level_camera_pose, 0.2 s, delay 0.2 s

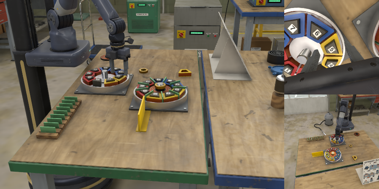R -127 559 1437, 1 100 -1, 88 -1 -48, 66. Base. Camera 641, -1 43 90, 100 3 0
R468640609501600499588499452066 B500500500

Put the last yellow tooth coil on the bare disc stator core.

R491637618500600499571499430066
